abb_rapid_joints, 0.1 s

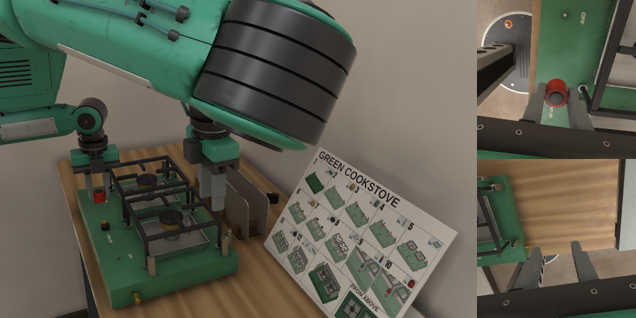R joints 79 71 -109 141 -115 75 -105, 332 -283 322, 0 0 -100, -1 -100 0, 40. L joints -30 8 -25 130 -7 -99 109, 219 139 144, 0 0 -100, 100 -9 0, 29. Torso joints 926. Base. Camera 32 -901 717, 45 79 -42, 87 -48 3
T_ROB_R: MoveAbsJ [79.3,70.5,-108.5,141.3,-115.4,75.4,-105.0], vmax, fine, tool0;
T_ROB_R: g_MoveTo 39.9;
T_ROB_L: MoveAbsJ [-30.5,7.6,-25.3,129.8,-6.8,-99.2,109.1], vmax, fine, tool0;
T_ROB_L: g_MoveTo 28.8;
Set_torso [926.1];
Set_base [0.0,0.0,0.0];

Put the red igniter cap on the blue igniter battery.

T_ROB_R: MoveAbsJ [79.3,70.4,-108.5,141.3,-115.4,75.5,-104.9], vmax, fine, tool0;
T_ROB_L: MoveAbsJ [-29.6,5.0,-29.0,126.5,-10.1,-98.0,110.9], vmax, fine, tool0;
T_ROB_L: g_MoveTo 0.0;
Set_base [0.2,0.1,0.0];
